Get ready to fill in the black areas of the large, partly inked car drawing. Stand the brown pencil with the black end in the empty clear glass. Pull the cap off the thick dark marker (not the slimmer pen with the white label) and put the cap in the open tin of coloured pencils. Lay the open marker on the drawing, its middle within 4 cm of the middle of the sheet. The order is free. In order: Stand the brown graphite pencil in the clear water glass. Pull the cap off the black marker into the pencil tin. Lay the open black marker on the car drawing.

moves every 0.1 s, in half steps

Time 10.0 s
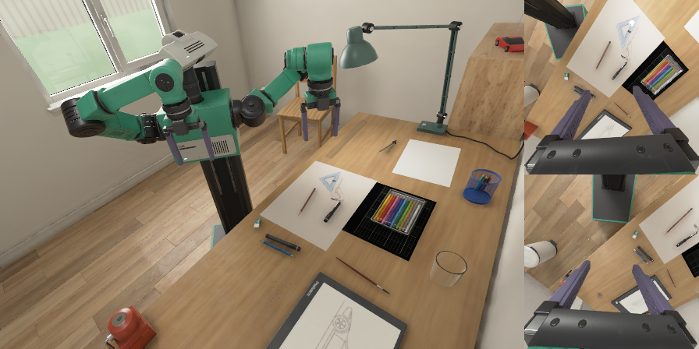C538 R440601405500600500600500508080e369561416 L533609430500600500600500508080e529572500

R496498502 L496498502500500500464
L496508500502502499500e497494499
L492522498504506498500e491484500
L483546493507514496500e496484493
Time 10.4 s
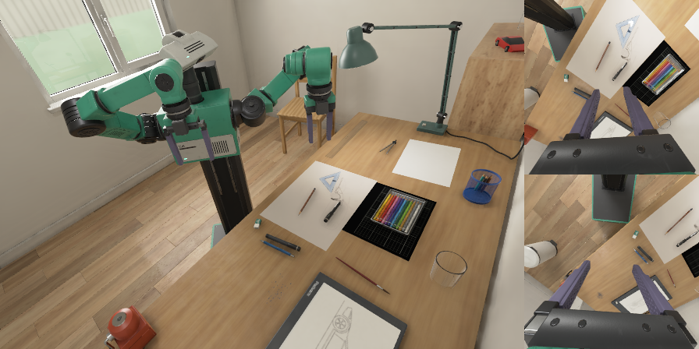C538 R440601405500600500600500508080e369561416 L532612429501600502600499504044e528571500

L473574492512520493500
R498500501 L465596490516526491500
L460608490519530492500
L461612491519532494500
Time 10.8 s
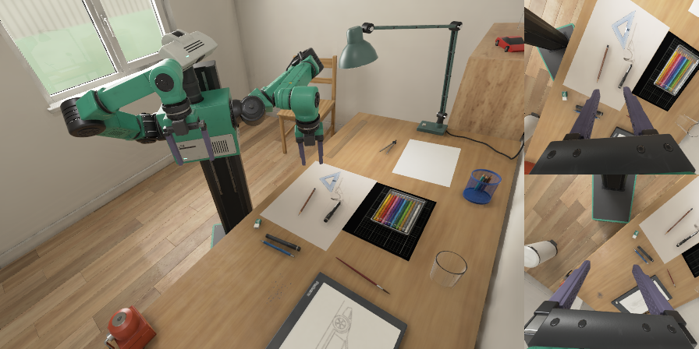C538 R440601405500600500600500508080e369561416 L524634427508599515598494484044e532571493

L463614495519530494500
L469594501516524496500
L478564505510518497500e516522462
L488544507506512499500e496484472
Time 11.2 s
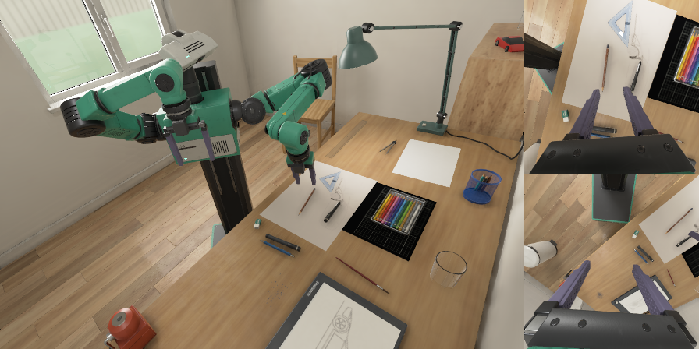C538 R440601405500600500600500508080e369561416 L519652427514596524594495467044e538578481

L489538506506510499500e474432460
L487538505506510499500e464420447
L484540504506512499500e476456447
R498500501 L483558507509514500500e499504444
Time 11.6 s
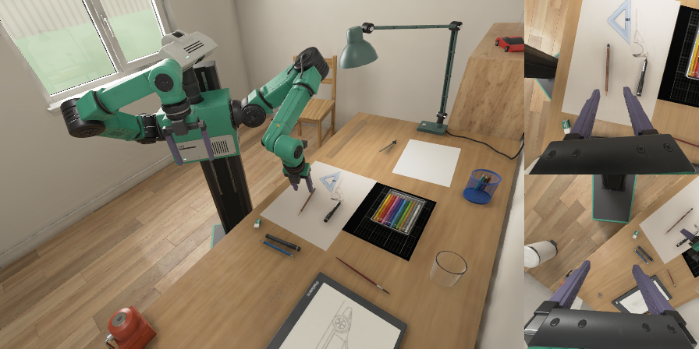C538 R439601405500600500600500508080e369561416 L517662428517594529591496459044e532566471

L481582515513518500500e512538430
L484578516512518500500
L490552510508512502500
L494524506503506501500
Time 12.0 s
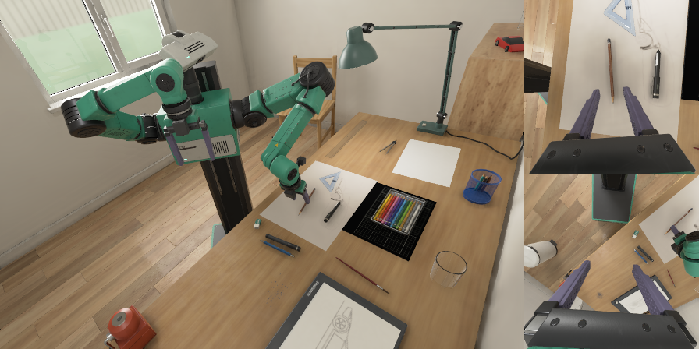C538 R440601405500600500600500508080e369561416 L514676430520591535586501449044e534573458

L495506503500502500500
hold
hold
hold
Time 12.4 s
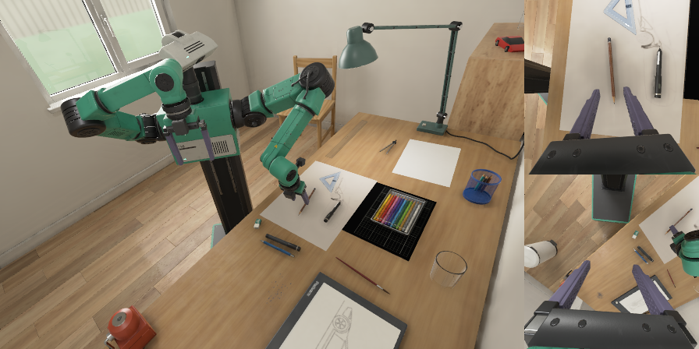C538 R440601405500600500600500508080e369561416 L514676431521591535586500449044e534574457

hold
L499498503
hold
hold
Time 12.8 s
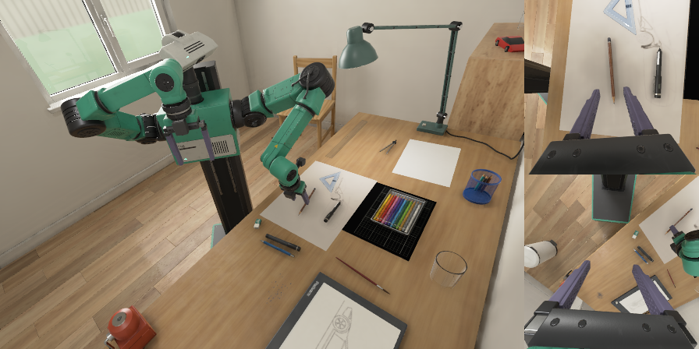C538 R440601405500600500600500508080e369561416 L514676431520591535586500449044e534574457

L508502514500500500484
L516510525
L516524525499502498500
L511536521
